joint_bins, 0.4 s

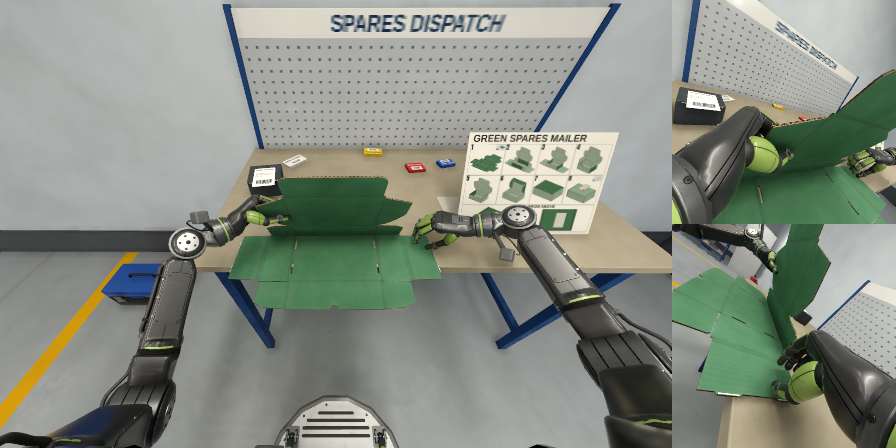R joints 35 46 -25 75 109 -71 -72, 524 -256 30, 15 40 -90, 31 85 43, 25, tips 15 27 125, 21 66 125, 4 67 125, -13 67 122, -28 70 109. L joints 16 21 0 103 79 -53 16, 529 128 137, 12 -92 -36, -95 -1 -30, 0, tips 16 -39 124, 22 -51 125, 5 -52 125, -13 -52 121, -27 -51 109. Torso joints 440. Base. Head 0 45. Camera 102 -2 532, 71 0 -71, 0 -100 0

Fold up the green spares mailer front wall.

127 125 127 123 127 129 124 66 128 128 128 128 128 128 128 128 128 128 128 128 128 128 128 111 126 135 132 157 131 71 0 128 128 128 128 128 128 128 128 128 128 128 128 128 128 128 128 128 128 128 128 128
